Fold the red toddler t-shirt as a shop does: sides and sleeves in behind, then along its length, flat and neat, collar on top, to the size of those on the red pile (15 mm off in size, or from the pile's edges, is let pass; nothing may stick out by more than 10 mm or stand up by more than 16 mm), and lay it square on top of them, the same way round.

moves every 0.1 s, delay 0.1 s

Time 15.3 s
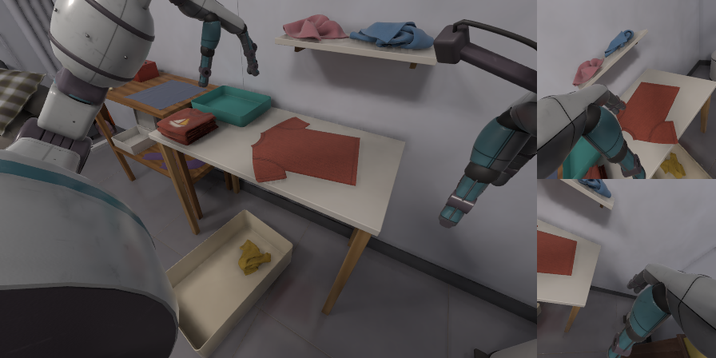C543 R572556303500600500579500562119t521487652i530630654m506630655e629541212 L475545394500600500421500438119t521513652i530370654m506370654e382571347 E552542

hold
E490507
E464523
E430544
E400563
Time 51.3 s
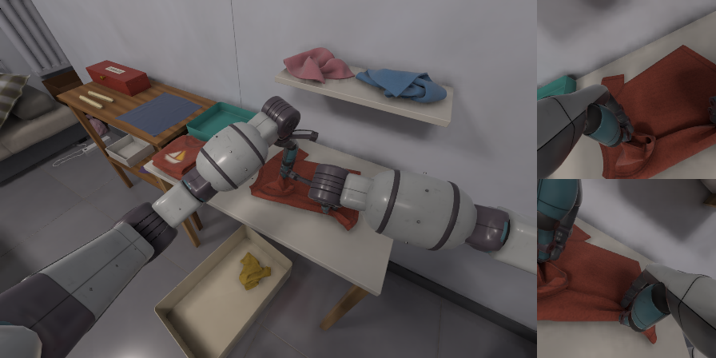C548 R549652354500600500566500575007t522544654i530572655m506570655e630584275 L515645386490594468473466410000t518449653i530440653m506434654e428617310 E512548

Rt499505500i500495500m500495500
Rt500505500i500495500m500494500
Rt500506500i500494500m500494500
Rt500508499i500493499
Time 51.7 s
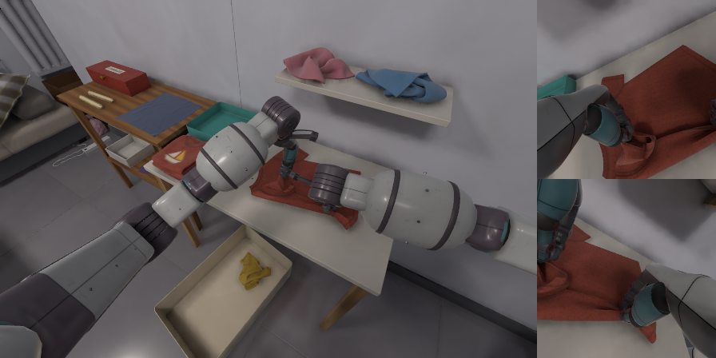C548 R549652354500600500566500575000t521548654i530568655m506565655e630584275 L515645386490594468473466410000t518449653i530440653m506434654e428617310 E512548

Rt501514496i500491497m500495498
Rt503529489i499482492m501490494
Rt505540482i498474488m502486492
Rt505540481
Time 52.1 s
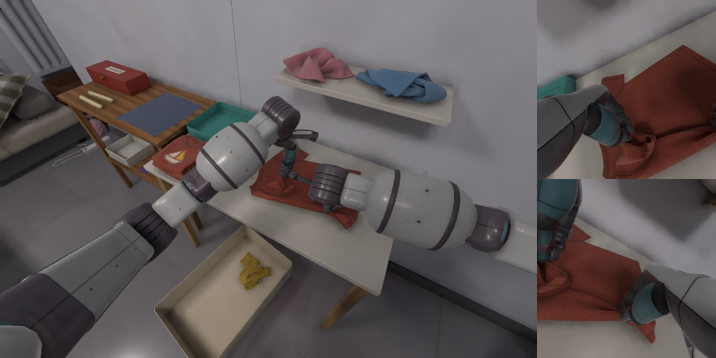C548 R549652354500600500566500575000t521549655i531565656m505563656e630584275 L515645386490594468473466410000t518449653i530440653m506434654e428617310 E512548

hold
hold
R500498501500498500500
R500495501499496501500 L500500501
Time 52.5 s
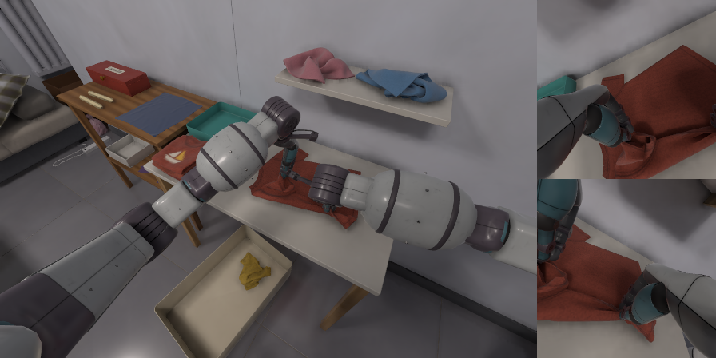C548 R549652354500600500566500575000t522550654i531564655m510563656e630584275 L515645386490594468473466410000t517449653i530440653m506434654e428617310 E512548

R501493501498494501500 L500500502
R501493502498493502500 L501500502
R501492503499492502500e509489497 L501501502
R502493503498491502500
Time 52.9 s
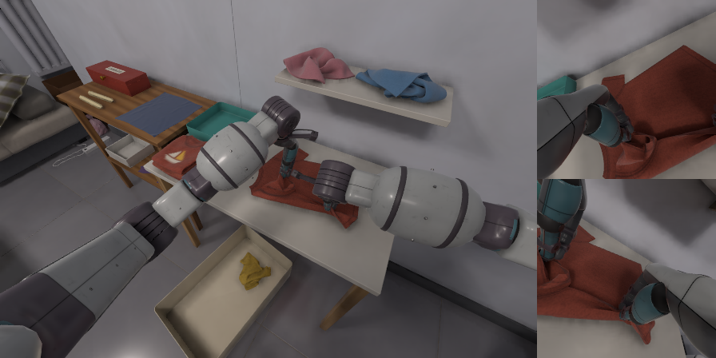C548 R549650355499600498560503580000t523550654i531564655m510563656e632582274 L515645387490594468473466410000t517449653i530440653m506434654e428617310 E512548

R502494504497490502500 L500501502
R502495505497490502500 L501501502
R503495506497490502500 L501501502
R503496506497490502500 L500501502
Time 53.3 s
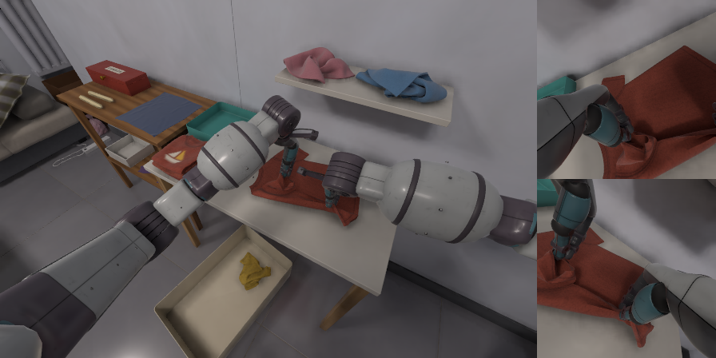C548 R550647356497600494548507587000t523550654i531564655m510563656e635577272 L515645387490594468473466410000t517449653i530440653m506434654e428617311 E512548

R504497507497490502500 L500501503
R503499508497490502500 L501501503
R503500508497491502500e503492500 L501501502
R503501508497491501500e503492501 L500501502
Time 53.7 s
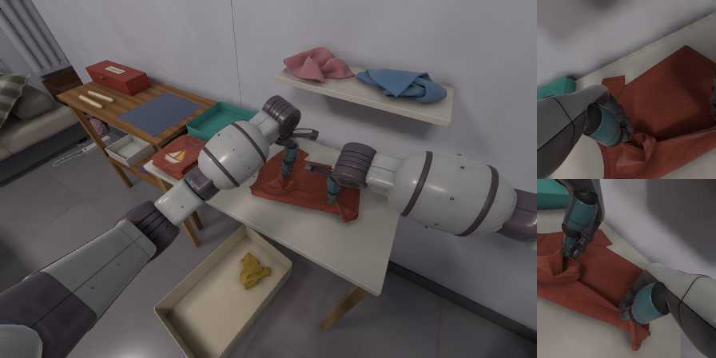C548 R551646359496599489535512593000t523550654i531564655m510563656e637574271 L515646388490594468473466410000t517449653i530440653m506434654e429616311 E512548

R503501507498492501500e502494500 L500501502
R502502506498493501500
R502501506498494501500 L501499501
R501502505498495501500 L500501501
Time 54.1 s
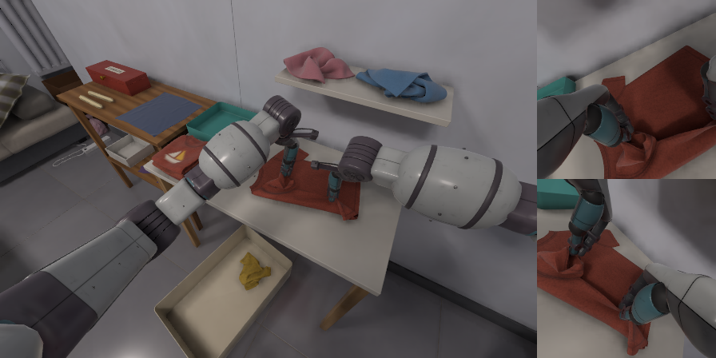C548 R552646362497599485524516596000t523550654i531564655m510563656e638572272 L515646389490594468473466410000t517449653i530440653m506434654e429616311 E512548

R501501503
hold
hold
hold
hold
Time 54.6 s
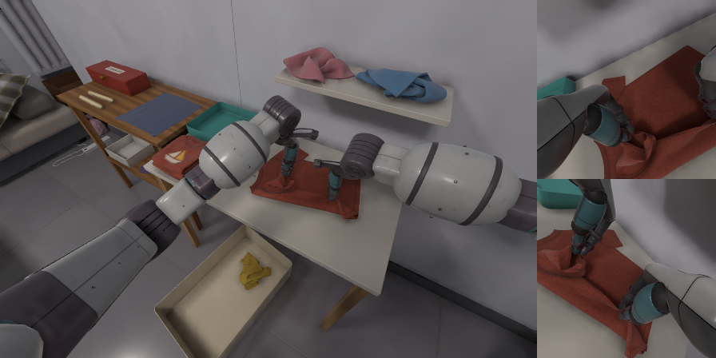C548 R552647363497598483520518596000t523550654i531564655m510563656e637572272 L515647389490594468473466410000t517449653i530440653m506434654e429616311 E512548

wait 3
R500502500501500500500 L501501500
R500504501502500500500 L501503500
R501506501502500500500 L500506500
R501506501502500500500 L500507501
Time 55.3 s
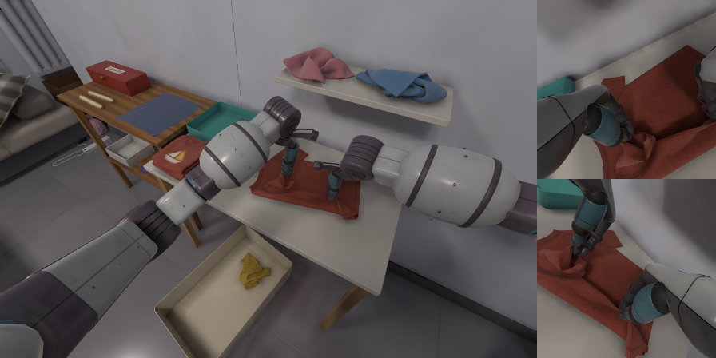C548 R552648363497599484520516597000t523550654i531564655m510563656e638572272 L516647389490594468473466410000t517449653i530440653m506434654e430616311 E512548

R501507501503500499500 L500507501
R500507500503500499500 L500507501
R501506500503500499500 L500506500
R501504501 L500504500
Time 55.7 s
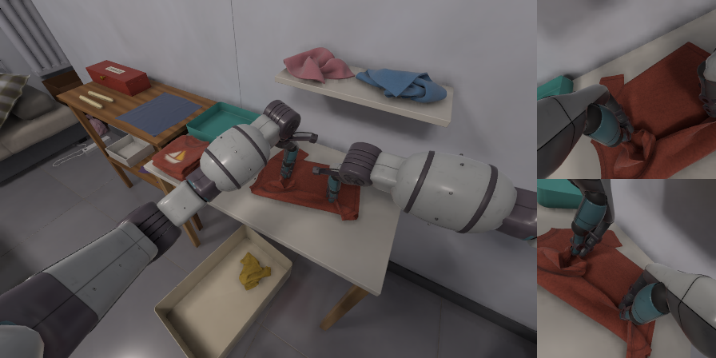C548 R553651364498599488520512597000t523550654i531564655m510563656e638574271 L516650390490594468473466410000t517449653i530440653m506434654e430617311 E512548

L501502500
hold
L500501500
hold
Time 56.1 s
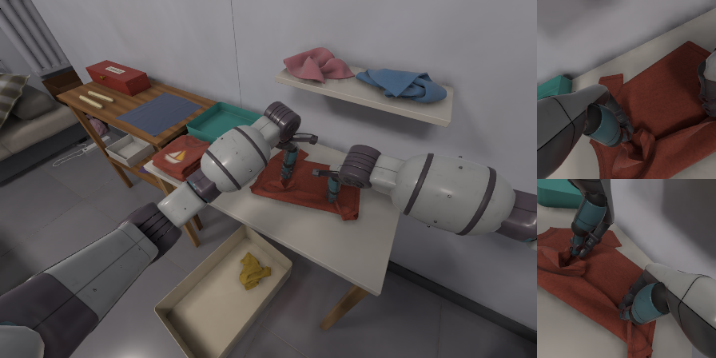C548 R553651364498599489520511597000t523550654i531564655m510563656e638575270 L516651390490594468473466410000t517449653i530440653m506434654e430617310 E512548

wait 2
Rt503535484i498478490m497487493
Rt501518492i498492496m496496496
Rt500498498i500506499m496508499
Rt500491499i501514501m498513500
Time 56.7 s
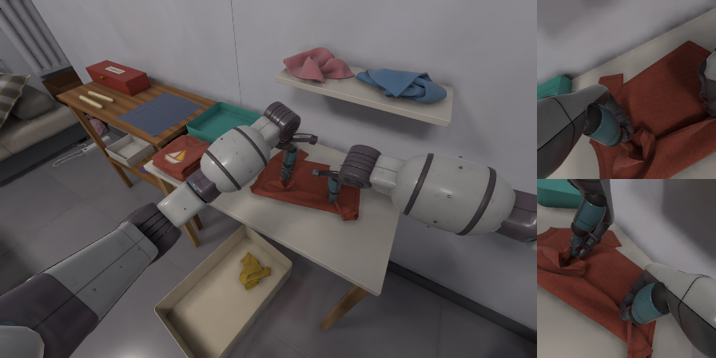C548 R553651364498599489520511597000t521549654i529565655m508563656e638575270 L516651390490594468473466410000t517449653i530440653m506434654e430617310 E512548

Rt500490500i501511500m499512500
Ri500506500
Rt500497500i500500499m499501499
Rm500499500
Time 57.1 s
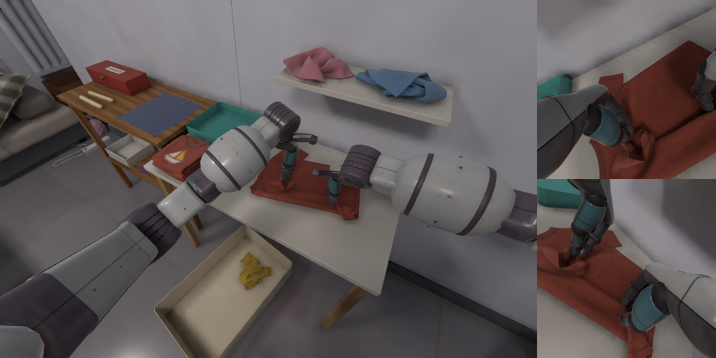C548 R553651364498599489520511597016t521540653i530577655m506576655e638575270 L516651390490594468473466410000t517449653i530440653m506434654e430617310 E512548

R502500499t500501500i500499500
R505500499
R508500498
R509500498
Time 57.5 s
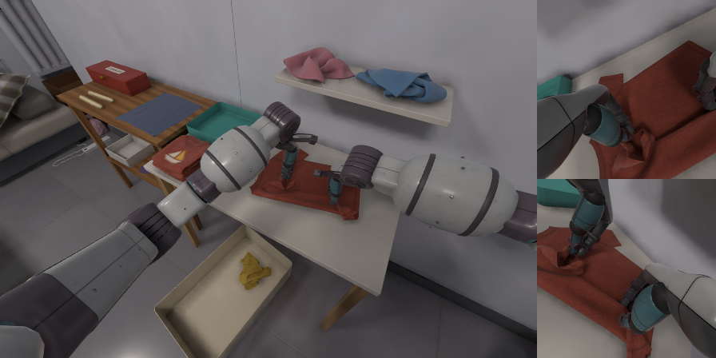C548 R554651364498599489520511597014t521541653i530576655m506575655e638575270 L516651390490594468473466410000t517449653i530440653m506434654e430617310 E512548

R509500498
R509500498e506496495
R509500498e506495495
R509500498
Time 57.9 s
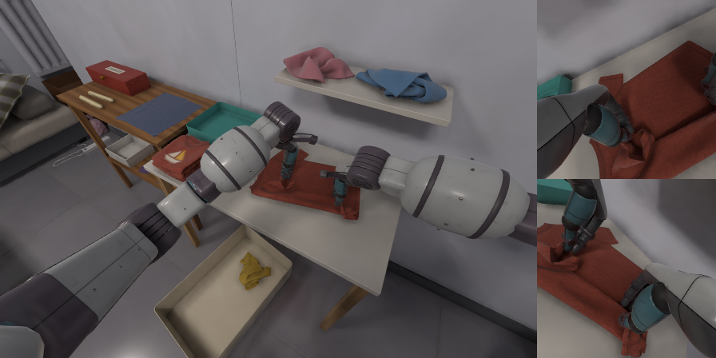C548 R558651363498599489520511597014t521541653i530575655m506575655e640574267 L516651390490594468473466410000t517449653i530440653m506434654e430617310 E512548

R509500498
R509501498
R509500499
R509500498
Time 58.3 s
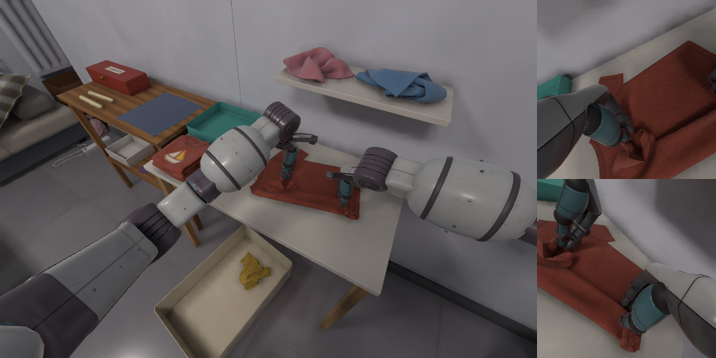C548 R562651362498599489520511597014t521541653i530575655m506575655e642573265 L516651390490594468473466410000t517449653i530440653m506434654e430617310 E512548

R509500498
R509500498
R507499499
R503500499
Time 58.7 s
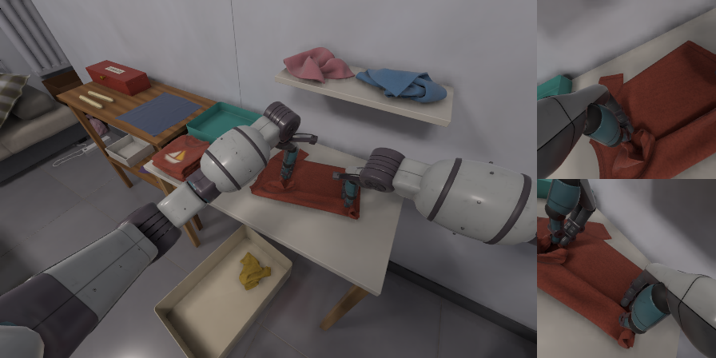C548 R566651361498599489520511597014t521541653i530575655m506575655e644572262 L516651390490594468473466410000t517449653i530440653m506434654e430617310 E512548

hold
hold
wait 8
R504500498
R508500496
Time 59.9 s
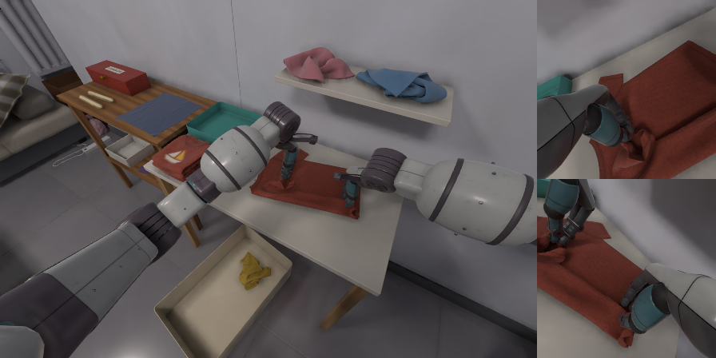C548 R566651361498599489520511597014t521541653i530575655m506575655e645572262 L516651390490594468473466410000t517449653i530440653m506434654e430617310 E512548

R510500495
R509500495e506495493
R509500496
R509500497
